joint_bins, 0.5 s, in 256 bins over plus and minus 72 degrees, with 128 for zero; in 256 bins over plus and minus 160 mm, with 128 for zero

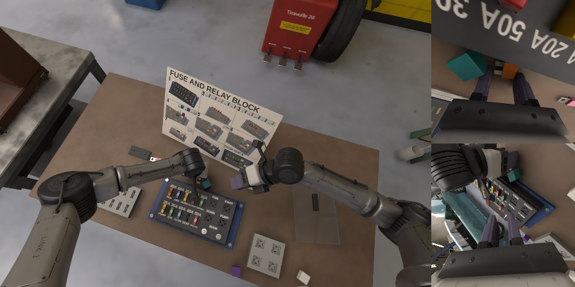R joints 10 44 -43 127 66 -62 51, 314 -100 1023, 0 71 -70, -1 -70 -71, 19. L joints 54 16 -103 84 55 -66 -120, 409 27 852, 0 -1 -100, 33 94 -1, 43. Torso joints 537. Base. Head -11 69. Camera 215 -11 1660, 36 -7 -93, -20 -98 0

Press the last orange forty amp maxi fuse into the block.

128 128 128 128 128 128 128 51 128 128 128 128 128 128 128 4 128 128 128 128 128 128
